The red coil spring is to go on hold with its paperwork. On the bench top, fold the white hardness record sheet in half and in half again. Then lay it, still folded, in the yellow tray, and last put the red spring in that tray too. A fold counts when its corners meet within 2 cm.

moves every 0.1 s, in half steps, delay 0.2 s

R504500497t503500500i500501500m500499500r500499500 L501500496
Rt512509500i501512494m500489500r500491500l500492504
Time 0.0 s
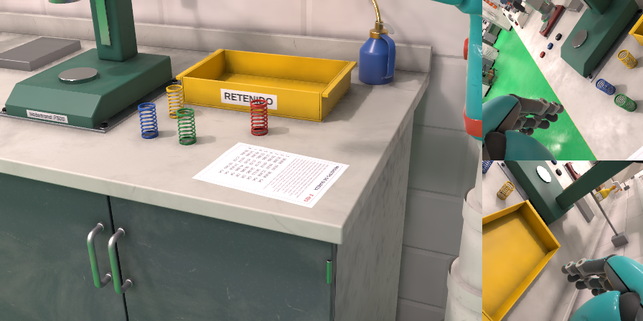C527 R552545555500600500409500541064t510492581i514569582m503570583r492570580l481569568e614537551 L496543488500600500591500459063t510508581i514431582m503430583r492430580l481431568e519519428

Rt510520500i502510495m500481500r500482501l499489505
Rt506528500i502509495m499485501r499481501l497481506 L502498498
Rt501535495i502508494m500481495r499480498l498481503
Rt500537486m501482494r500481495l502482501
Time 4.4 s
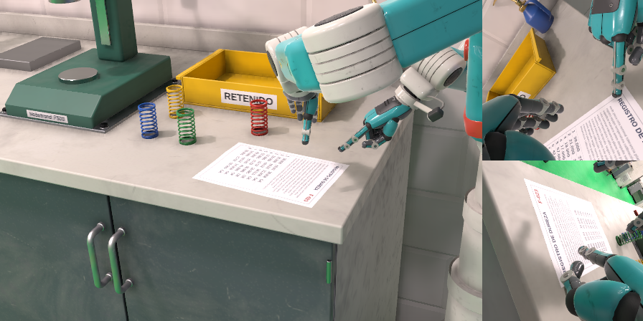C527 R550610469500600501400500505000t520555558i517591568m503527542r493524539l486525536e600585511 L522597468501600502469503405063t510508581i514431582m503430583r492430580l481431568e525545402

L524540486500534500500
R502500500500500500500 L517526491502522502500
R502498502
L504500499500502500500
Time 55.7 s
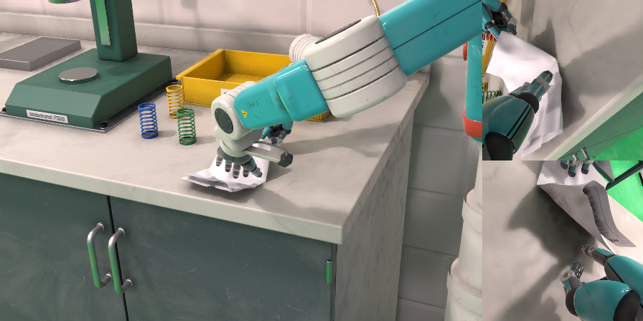C527 R511613496513599505408514463000t520555558i517592567m503527542r493524539l486525536e573572521 L490611449472595485485481403018t536431549i518405564m503402571r489404564l474418555e526548403

L504518499
L504512501
Lm504502501
Li502502503
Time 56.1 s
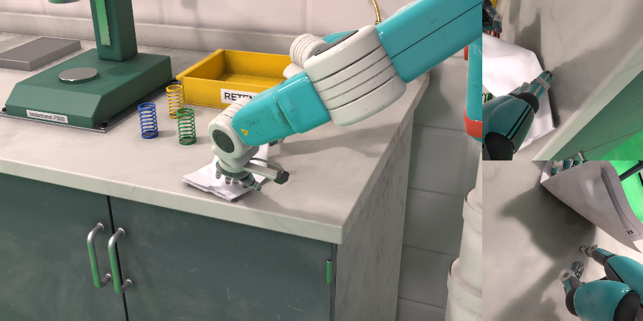C527 R512613496513599505408514463000t520555558i517592567m503527542r493524539l486525536e573572521 L490615448472595487484482403021t536431549i516404562m500397565r489404564l474418555e526550404

Li503503503m505503502
Li503503504m505503502
Li503504505m506504503
Lm506504503
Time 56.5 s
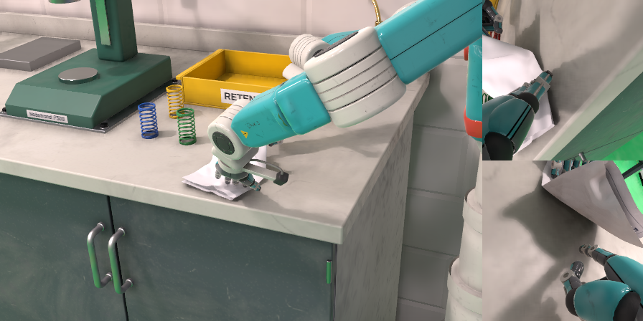C527 R511613496513599505408514463000t520555558i517592567m503527542r493524539l486525536e573572521 L490615449472595487484483403022t536431549i517403561m501396564r489404564l474418555e526550404

Lm506504502
hold
Lm506503501
Li502505505m506503502
Li502506506m504503503
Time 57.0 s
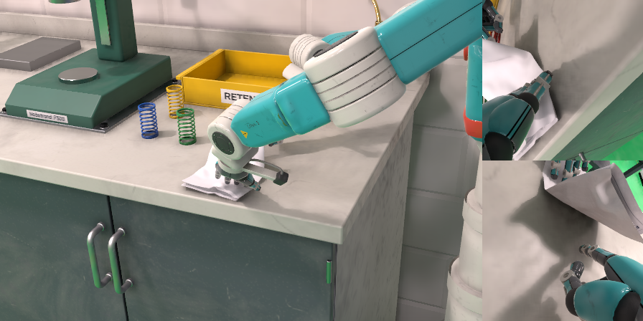C527 R511613496513599505408514463000t520555558i517592567m503527542r493524539l486525536e573572521 L490615449472595487484483403022t536431549i517403561m504397563r489404564l474418555e526550404

Li503507507m504503504
Li502508508m503504505
Li502508509m503504506
R502500500 Li502508509
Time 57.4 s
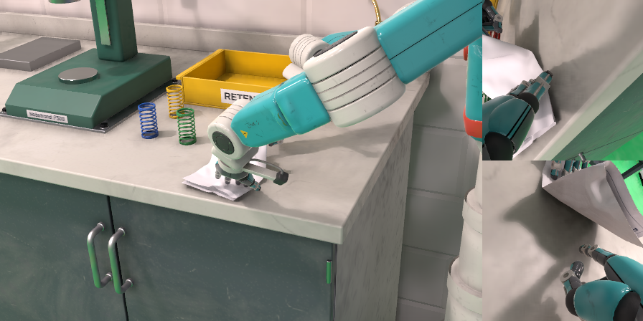C527 R512613496513599505408514463000t520555558i517592567m503527542r493524539l486525536e573572521 L490615449472595487484482403021t536431549i517404561m505397563r489404564l474418555e526550404

Li502509509m502505506
Lm501505507
Lm501506507
Li503509509m501506508
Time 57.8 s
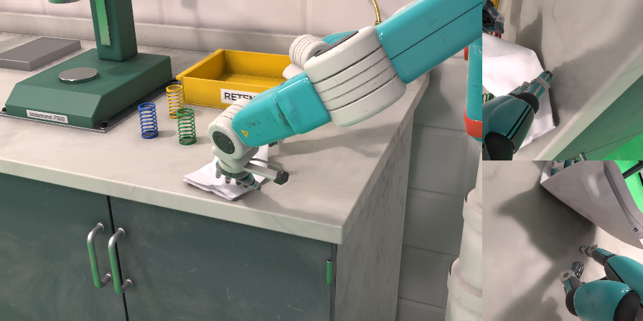C527 R512614496513599505408514463000t520555558i517592567m503527542r493524539l486525536e573572521 L490615449472595488484483403021t536431549i517405563m505397565r489404564l474418555e526550404

hold
Lm500507508
hold
Lm499508508
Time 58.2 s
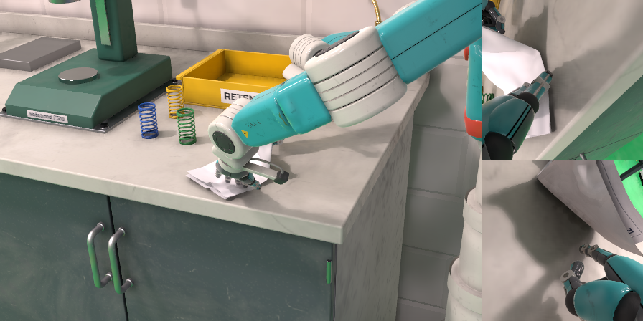C527 R511614496513599505408514463000t520555558i517592567m503527542r493524539l486525536e572572521 L490615449472595488484483403020t536431549i517406564m505397566r489404564l474418555e526550404

Li504508508
R509498491 Lm499508508
R517496477 Lm499508508
R523496468 Li505508507m499508508
R523496466 Lm499508508
R517492465
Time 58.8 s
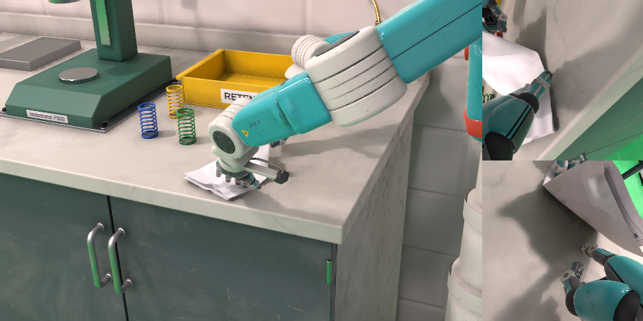C527 R514613492513599505408514463000t520555558i517592567m503527542r493524539l486525536e574573520 L490615449472595488484483403020t536431549i517406565m504398566r489404564l474418555e526550404

R507484466 Lm498508508
R497480472 Li506507506
R488480478
R485484482 Lm498509509
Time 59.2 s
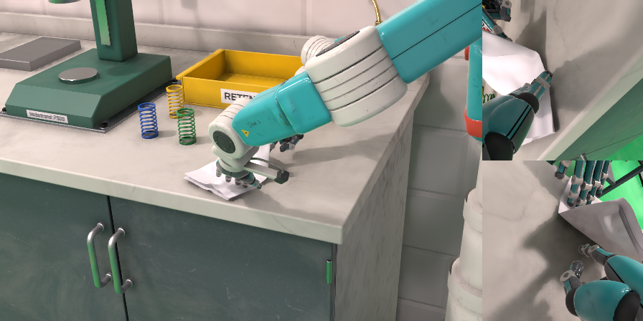C527 R516611486513599505408514463000t520555558i517592567m503527542r493524539l486525536e573574518 L490615449472595488484483403020t536431549i517406565m504398566r489404564l474418555e526550404

R488490486
R488496488 Lm497509509
R488498486
R492500489 Li507507506
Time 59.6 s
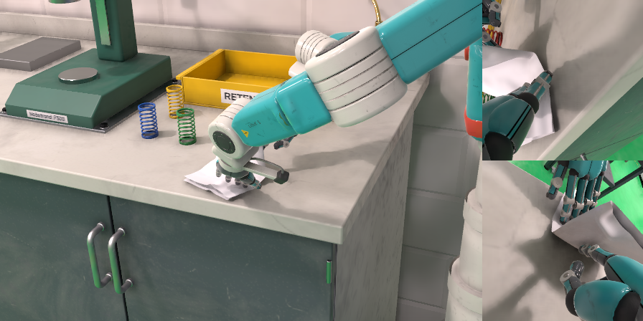C527 R513609482513599505408514463000t520555558i517592567m503527542r493524539l486525536e570572515 L490615449472595488484483403020t536431549i517406564m504398566r489404564l474418555e526550404

hold
Li507506506
Lm497510510
hold
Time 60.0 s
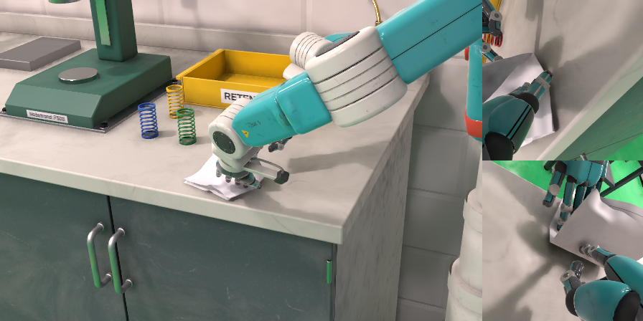C527 R511609480513599505408514463000t520555558i517592567m503527542r493524539l486525536e569572513 L490615449472595488484483403020t536431549i517406564m504398566r489404564l474418555e526550404

Lm497510510
R500502500 Li507506505
R495506497
R493512493 Lm496511510
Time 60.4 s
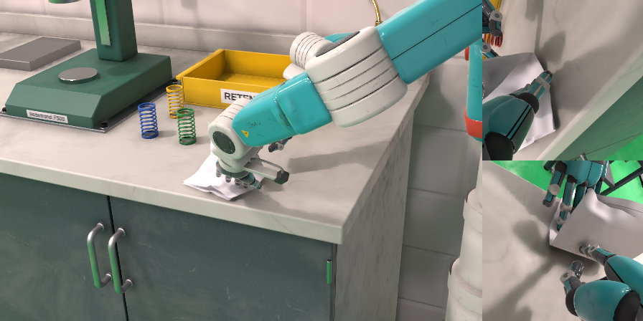C527 R511609480513599505408514463000t520555558i517592567m503527542r493524539l486525536e569572513 L490615449472595488484484403020t536431549i517406565m503398567r489404564l474418555e526550404

R495516493
R497518494
R499518496 L501510496
R502518498
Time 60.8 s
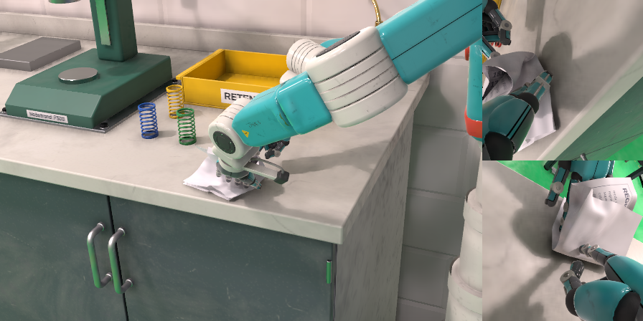C527 R509612479513599505408514463000t520555558i517592567m503527542r493524539l486525536e568572510 L490615449472595488484484403019t536431549i518406565m503399567r489404564l474418555e526550404

R502518500 Li506505504
R502516500
R504516501
R504516501 Lm499510509
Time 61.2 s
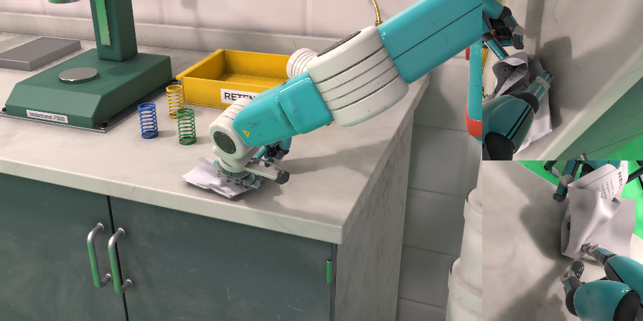C527 R509615479512599505408513463000t520555558i517595564m503527542r493524539l486525536e568573509 L490615449472595488484483403019t536431549i518406564m501399567r489404564l474418555e526551404

hold
Lm500510509
Lm501510509
hold
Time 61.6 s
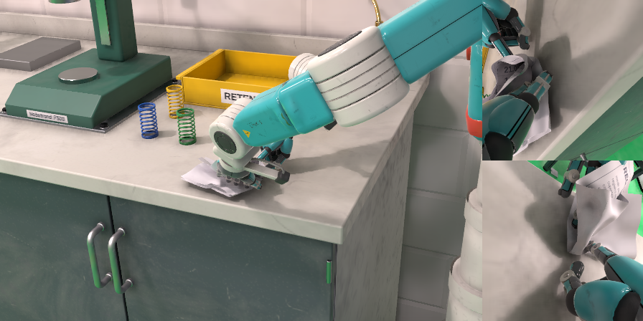C527 R510617479511599504408512463000t520555558i517597561m503527542r493524539l486525536e568573509 L490615449472595488484483403019t536431549i518406564m501399567r489405565l474418555e526551404

Lm501510509
Li505505505m501510509
Li504505505r499499499
L501504496m502510509
L499496494i504504504
L492492485
L482490477m502508508
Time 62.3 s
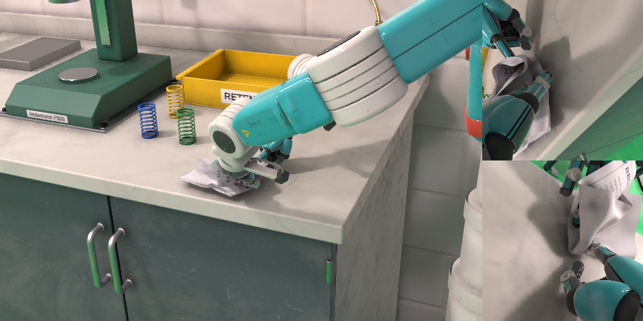C527 R509617479512599504408512463000t520555558i518597560m503527542r493524539l486525536e568573509 L490614449472595487484482403018t536431549i521407566m503401569r488404564l474418555e526550404

L472490464i500502502m501506506
L465490457i498500500m500504504
L469478458i496497497m499502502r500501500
L479462469m499498498
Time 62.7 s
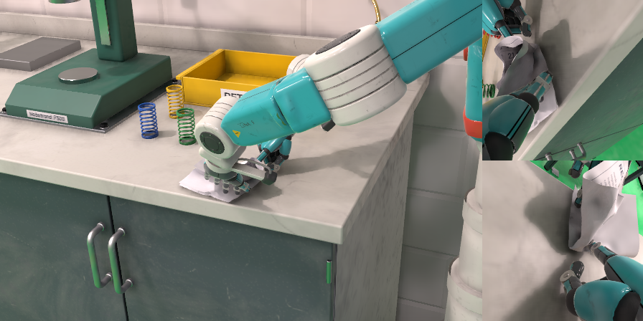C527 R509617478512599505408513463000t520555558i518598560m503527542r493524539l486525536e568573509 L484612442472595486484481403014t536431549i522409568m504406575r488404564l474418555e526550403

L491450481i497497497m499493493
L501446492
L506460497m500495495r501500501
hold
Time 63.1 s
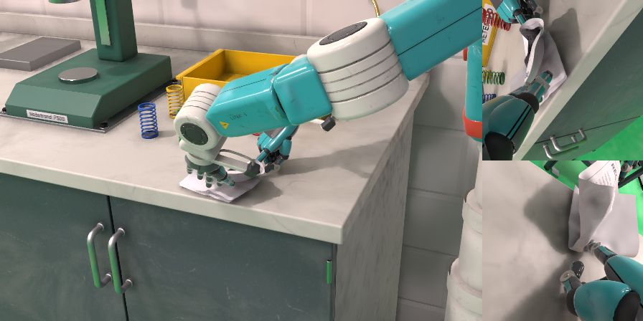C527 R509617478512599505408513463000t520555558i518598560m503527542r493524539l486525536e569573509 L481603437472595485484480403018t536431549i518405564m503401570r488405564l474418555e527546400

Lr501500500
hold
Lr500500499
L500502500
L489514498r499500500
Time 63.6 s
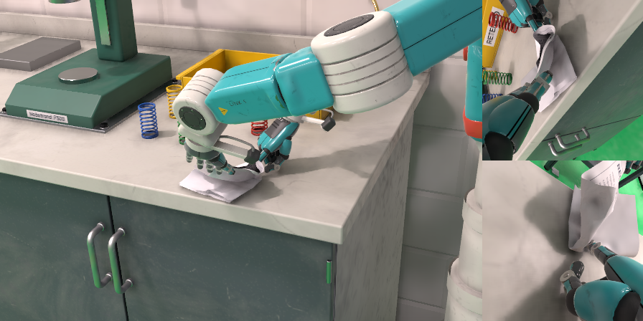C527 R509617478512599505408513463000t520555558i518598560m503527542r493524539l486525536e569573509 L481601437472595485484480403020t536431549i517405564m503399568r489405564l474418555e527545399

L480528499r500500501
L479540509
L489544522r500499500
L507532533e489514534
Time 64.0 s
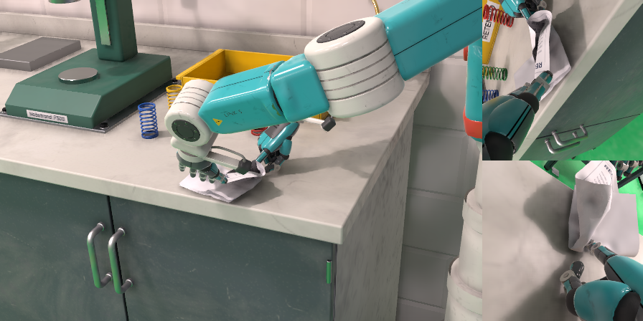C527 R509617478512599505408513463000t520555558i518598560m503527542r493524539l486525536e568573509 L477607437472595485484480403020t536431549i517405564m503399568r489405565l474418555e525549405

L520518537
L521512527r500500499
L515512516
L509514509
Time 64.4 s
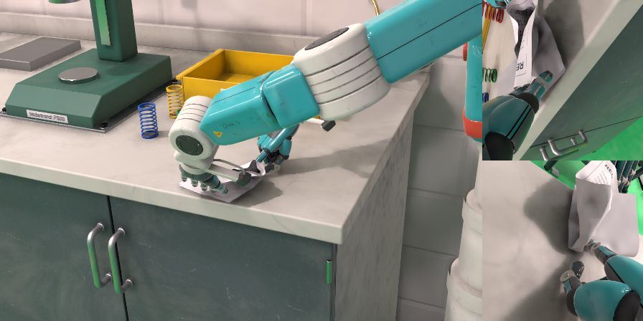C527 R509617479512599505408513463000t520555558i518598560m503527542r493524539l486525536e569573509 L479613443472595485484480403020t536431549i517405564m503399568r488404564l474418555e524551409

L507514505r500499499
L507510503m501500499
R504500501 Lr500499499
R502494502 L504504501i503502502m503502502r500499498
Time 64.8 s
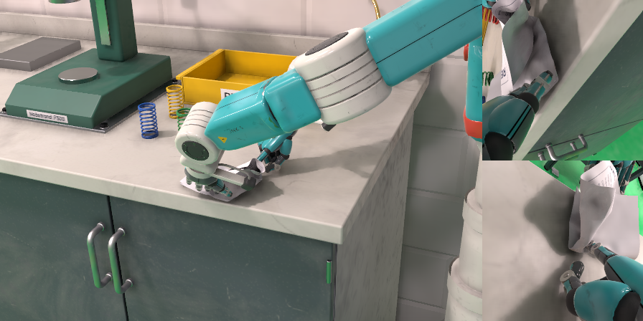C527 R510617478512599505408513463000t520555558i517597561m503527542r493524539l486525536e568573509 L479615444472595486485481403021t536431549i515404562m500397565r489404565l474418555e524552410

R504486501 Li504503503m503503504
R509478503 Li505503504m503504505
R515472508 Lm503505506r500499499
R527474516 Li505504505m503505506
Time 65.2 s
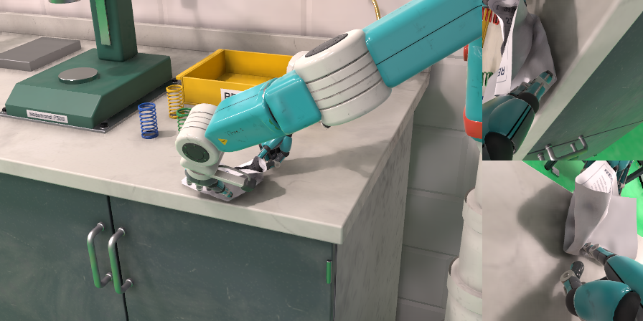C527 R510614479513599505408514463000t520555558i517593566m503527542r493524539l486525536e569573510 L479615445472595487484482403022t536431549i516403561m502396564r489405565l474418555e524552410

R536478521 Lm503505506
R538484520 Li504505506m503505506r500499498
R533490517 Li505505506m504504505
R522496509 L504504497496502501500m504504505
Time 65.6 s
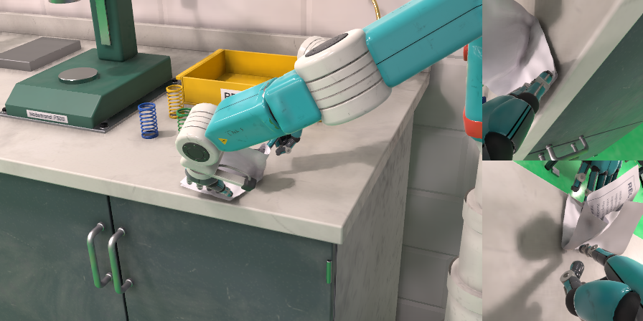C527 R517610483513599505408514463000t520555558i517592567m503527542r493524539l486525536e573574516 L479615445472595487485482403021t536431549i517404562m502397565r489404564l474418555e524552410

Li505505505m504505506r500499499
Lm503506507
Li505505504
Lm503506507r500499499
